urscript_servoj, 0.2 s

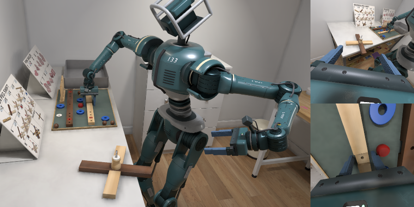R joints 60 93 -102 98 -95 48 -64, 271 -533 21, 0 0 -100, 94 -33 0, 51. L joints 89 136 -100 113 -24 77 -96, 209 426 302, 49 -79 -37, -85 -53 0, 110. Torso joints 461. Base. Camera 838 882 796, -55 -71 -44, -81 58 10
servoj([1.0393, 1.6277, -1.7820, 1.7140, -1.6642, 0.8315, -1.1121]) # right
rq_move(136) # right
servoj([1.5527, 2.3677, -1.7534, 1.9746, -0.4218, 1.3480, -1.6827]) # left
rq_move(0) # left
set_torso([0.461])
set_base([0.000, 0.000, 0.0000])

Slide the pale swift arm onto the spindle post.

rq_move(224) # right
